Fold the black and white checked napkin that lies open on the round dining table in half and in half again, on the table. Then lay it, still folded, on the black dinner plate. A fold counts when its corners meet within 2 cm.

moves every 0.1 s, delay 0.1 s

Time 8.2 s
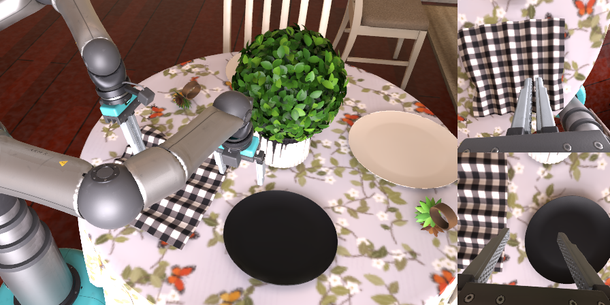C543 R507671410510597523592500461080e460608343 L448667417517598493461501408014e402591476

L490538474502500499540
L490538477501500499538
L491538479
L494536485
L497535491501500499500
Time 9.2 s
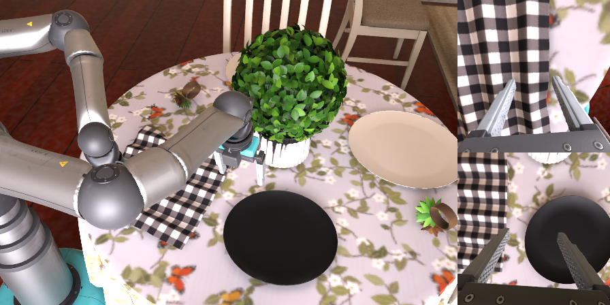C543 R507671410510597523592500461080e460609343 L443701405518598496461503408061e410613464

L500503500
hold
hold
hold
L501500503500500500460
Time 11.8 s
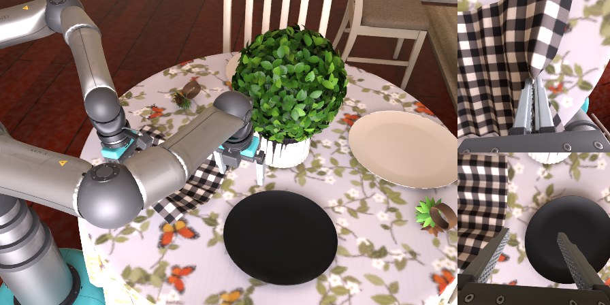C543 R507671410510597523592500461080e460608343 L448678416517598493461500408002e404601477

L506451515
L506455515
L504472509
hold
L500500500
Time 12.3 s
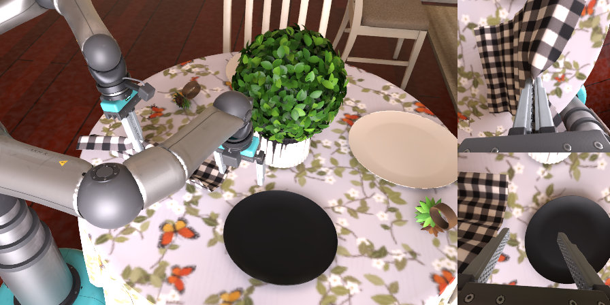C543 R507671410510597523592500461080e460608343 L450660422517598493461500408002e400593481

hold
hold
hold
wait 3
R499500500 L501502502499500501500
R492503503 L507510516495501503500
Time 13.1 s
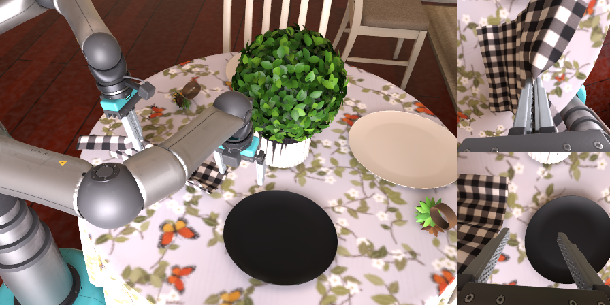C543 R507671410510597523592500461080e460608343 L450660422517598493461500408002e400593481

R485506506500501500500 L512519532490501504500
R482508507 L514525539487501505500
R482508506 L513528537487501505500
R481508506 L513532532487501506500
R481508507 L512534528487500506500
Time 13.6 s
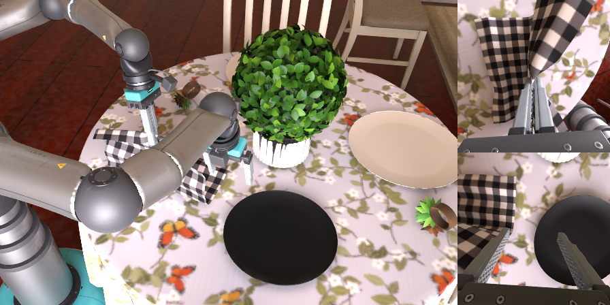C543 R499675413510597523592500460080e459609341 L456672438508596474460479411002e396610492

R481508508500501501500 L510535524487500505500
R482508507 L507534518490500504500
R481508507 L505534512494500503500
R481508507500500500500 L503532505497500501500
R481508507 L501531502
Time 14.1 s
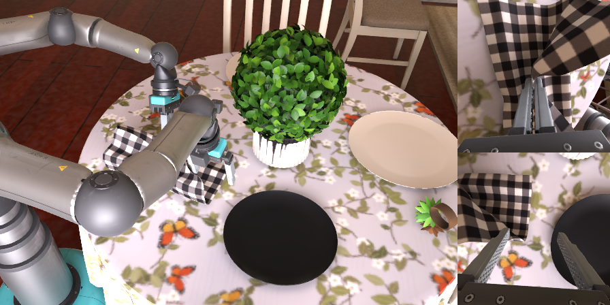C543 R488679417510597523591500459080e459610341 L461692448500590456463459417002e396625490

R483507506 L500529501
R489504504 L500519500500500500500
hold
hold
hold
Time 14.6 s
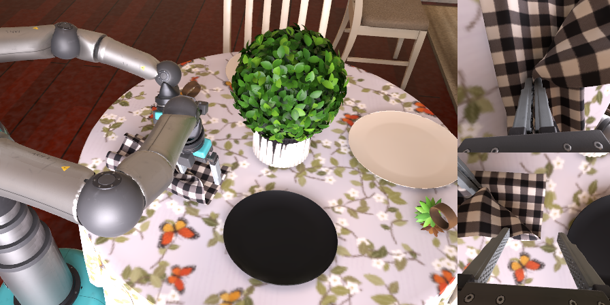C543 R483681419510597523591500459080e459610342 L461700448500590456463459417002e396630488

hold
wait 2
R507499488
R513497477
R516496471
R515496472
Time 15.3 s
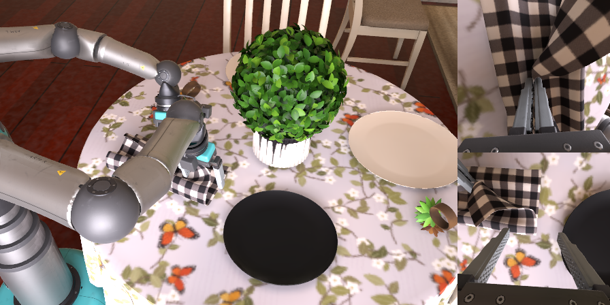C543 R487680413510597523591500459080e456611336 L461700448500590456463459417002e396630488

R515496472
R514496474
R509498483
hold
hold
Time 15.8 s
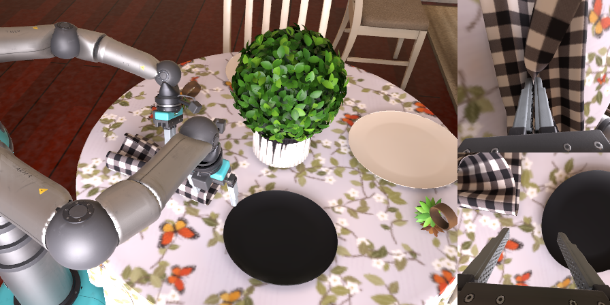C543 R493679401510597523591500459080e452612330 L461700448500590456463459417002e396630488

hold
R500500500
hold
R494501505500500500466
R479503518
R465504529e507496511
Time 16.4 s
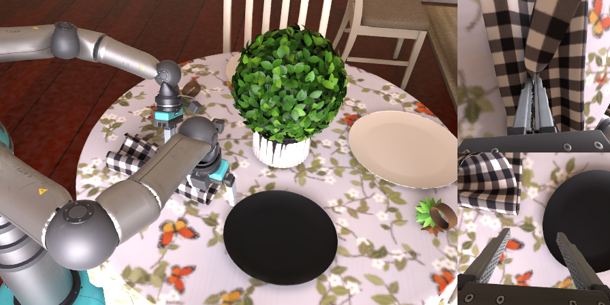C543 R489679404510597523591500459069e453612331 L461700448500590456463459417002e396630488

R460505532e509495515
R460505533e511495519
R460506532e513499525
R460505532e513499527
R460506531 Le501497500
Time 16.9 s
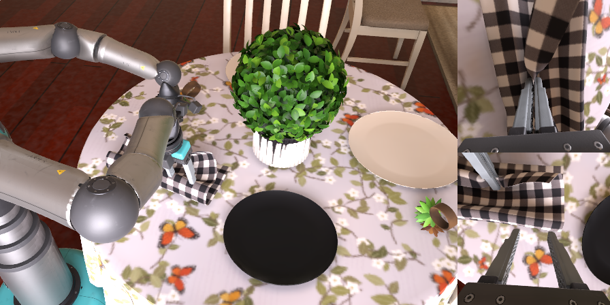C543 R468682422510597523591500459046e459610342 L461700448500590456463459417002e396630489

R463508529
R470513523
R479521514500501500500
R487528505
R493531499
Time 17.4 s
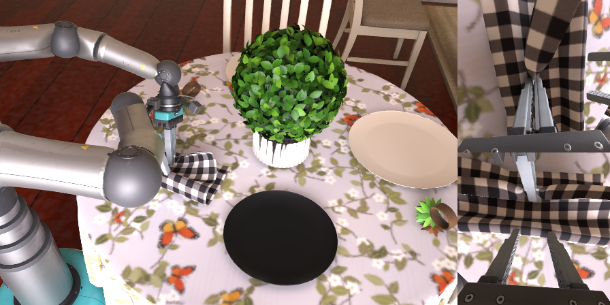C543 R454691432510597522591500459046e464613356 L461700448500590456463459417002e396629488

R496529494
R497523492
R496516490
R496510489
R496505490
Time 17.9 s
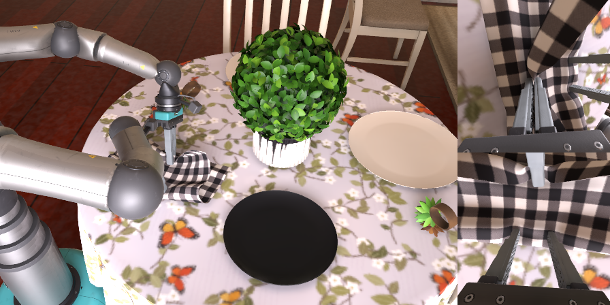C543 R452702428510597523591500459046e463619354 L461700448500590456463459417002e396629489

R497504492
R498504495
R499504497
R499503498
hold
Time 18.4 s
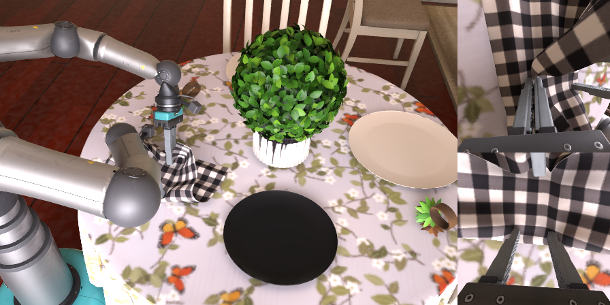C543 R451703426511597523591500459046e463620352 L461700448500590456463459417002e396629488

hold
hold
hold
hold
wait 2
L502498504501500500540
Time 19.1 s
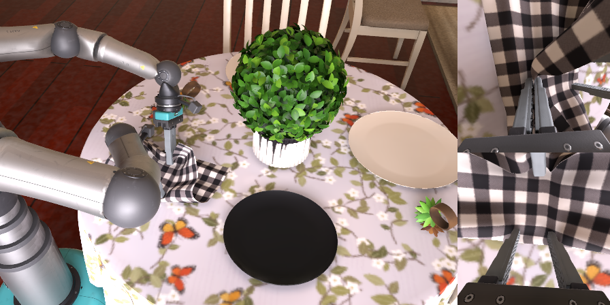C543 R451703426511597523591500459046e463620352 L461700448500590456463459417002e397629488

L503496508502500499540
L506494514503500499539
L508491519504500498500
L508485522506500497500
L506478524509500496500
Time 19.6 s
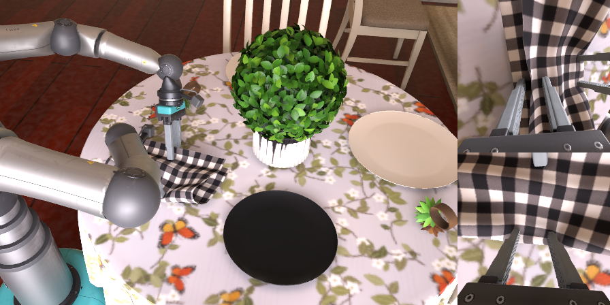C543 R451703426511597523591500459046e463620352 L463696455502592460462464415037e397626489

L501468522511500496500
L497463517510500496500
L496475509507500497500
L498491503
hold
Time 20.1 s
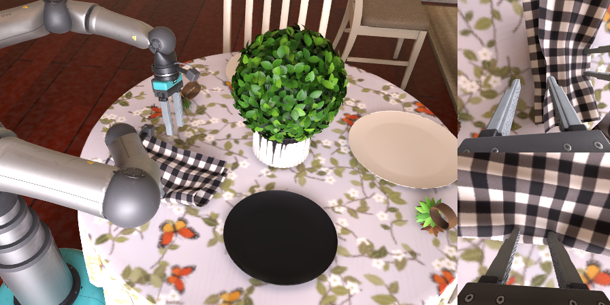C543 R451703426511597523591500459046e463620352 L463682463509596475460480410045e393615495

hold
hold
hold
hold
L500500499500499500460
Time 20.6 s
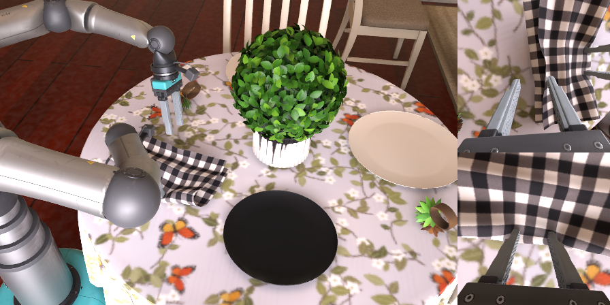C543 R451703426511597523591500459046e463620352 L463682464508596475460480411045e393615495

L500501496500493503460
L499501494500486506460
L498501492500483507467
L498500492500482507500
L498501491499482507500
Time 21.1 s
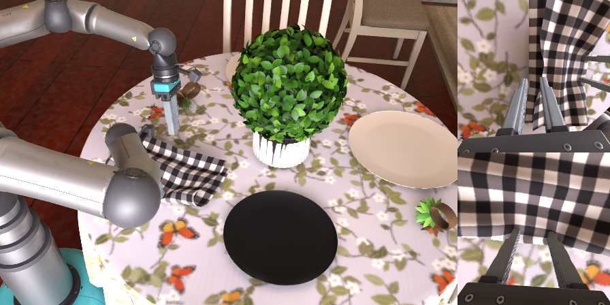C543 R451703426511597523591500459046e463620352 L463683460505597476484477404006e395614493

L499501491499482508500
L498501492500483508500
L498501491500483507500
L498501492500483507500
L498500491500483507500
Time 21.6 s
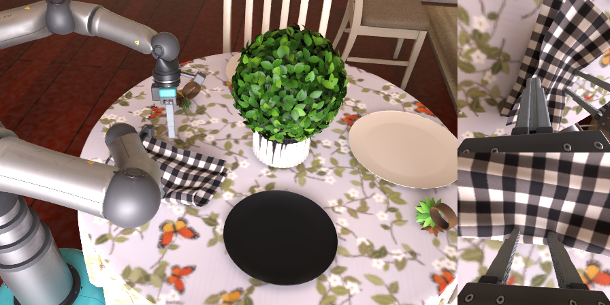C543 R451703426511597523591500459046e463620352 L462683456499597476516477404000e398614489

L498500491500482507500
L498501491500482507500
L499501491500483508500
L499500491500483508500
L498501491500482507500
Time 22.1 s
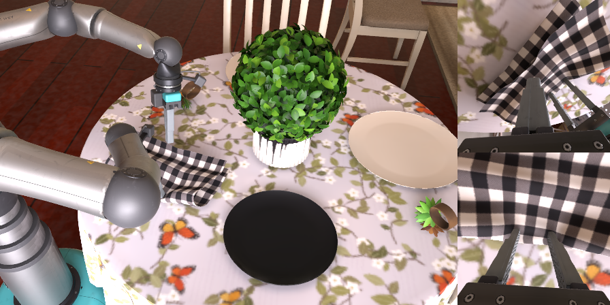C543 R451703426511597523591500459046e463620352 L461683451493597475548482414000e401614485

L498501492500482507500
L498502492499483507500
L499505492499483507500
L499510494500483507500
L500515496500483507500
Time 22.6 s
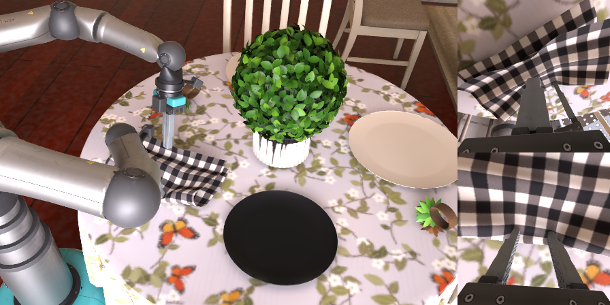C543 R451703426511597523591500459046e463620352 L460685447489595472575490435000e403615482

L500519497500483507500
L501521499500485507500
L502523502500489505500
L503524506500492503500
L505521512
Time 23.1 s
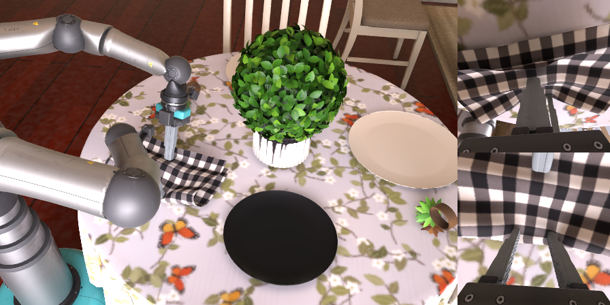C543 R451703426511597523591500459046e463620352 L460696447486594469590499457000e405623478

L507516515
L508510517
L507506516
L506504512
L504503508
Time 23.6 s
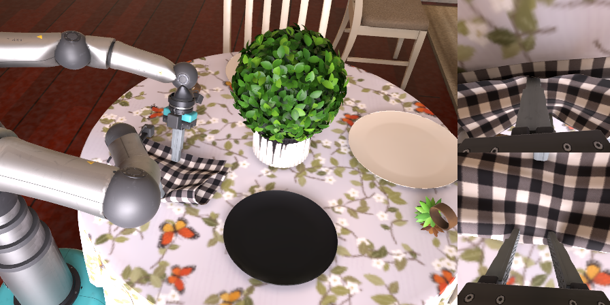C543 R451703426511597523591500459046e463620352 L463702455486594468591500459000e407628470

L502502505
hold
hold
hold
hold
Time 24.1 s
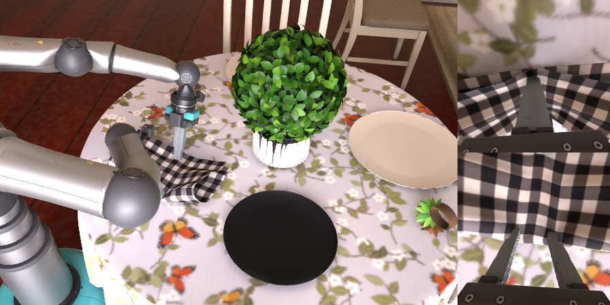C543 R451703426511597523591500459046e463620352 L464702456486594468591500459000e408629467

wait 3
R499487500
R498471502
R494463510
R487466516e506484517
R477474524e507485533
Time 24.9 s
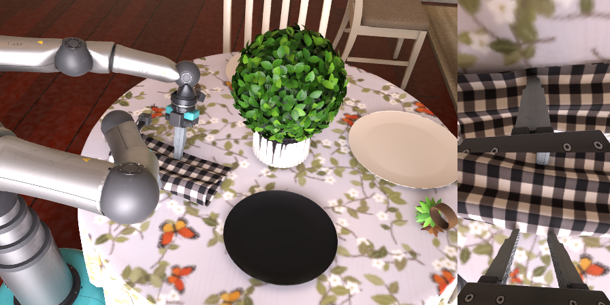C543 R449691428510597523591500459046e464614355 L464702456486594468591500459000e408629467

R469483528
R466494526
R469505522
R478518514
R487527506
